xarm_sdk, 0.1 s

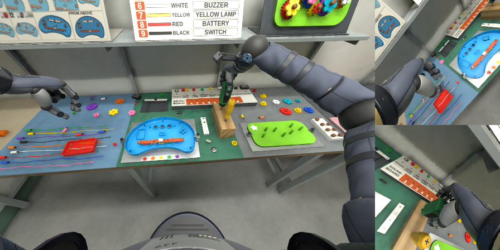R 647 -173 202, 0 0 -100, 100 8 0, 66, tips 15 6 124, 21 88 125, 4 87 125, -12 88 121, -27 90 109. L 420 360 268, 0 0 -100, -97 25 0, 19, tips 15 -30 124, 24 -64 126, 7 -63 126, -10 -40 66, -22 -39 60. Base. Head 0 49. Camera 128 0 536, 66 0 -75, 0 -100 0
right.set_servo_cartesian([646.9, -172.6, 202.4, 179.9, 0.1, 94.7])
right.set_gripper_position(587)
right.move_thumb(15.1, 6.1, 124.4)
right.move_index(20.9, 87.5, 125.4)
right.move_middle(4.5, 87.2, 125.4)
right.move_ring(-12.4, 88.2, 121.3)
right.move_little(-27.3, 89.6, 109.1)
left.set_servo_cartesian([419.8, 360.1, 267.6, 179.9, 0.1, -104.3])
left.set_gripper_position(166)
left.move_thumb(15.1, -30.0, 124.5)
left.move_index(24.0, -64.0, 125.8)
left.move_middle(6.6, -63.5, 125.6)
left.move_ring(-9.7, -40.4, 66.2)
left.move_little(-21.6, -38.7, 59.6)
base.move(0.0, 0.0, 0.0)
head.move(0.0, 48.8)

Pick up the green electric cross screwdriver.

right.set_servo_cartesian([647.3, -172.7, 200.2, 179.9, 0.1, 94.7])
right.set_gripper_position(583)
right.move_thumb(15.0, 5.9, 124.5)
right.move_index(20.9, 87.8, 125.4)
right.move_middle(4.4, 87.7, 125.4)
right.move_ring(-12.5, 88.2, 121.3)
right.move_little(-27.3, 89.7, 109.3)
left.set_servo_cartesian([419.7, 360.2, 267.7, 179.9, 0.1, -104.3])
left.set_gripper_position(167)
left.move_thumb(15.4, -29.2, 124.6)
left.move_index(24.0, -63.6, 125.8)
left.move_middle(6.6, -64.1, 125.7)
left.move_ring(-9.7, -40.3, 65.4)
left.move_little(-21.4, -38.7, 59.7)
head.move(0.1, 48.6)
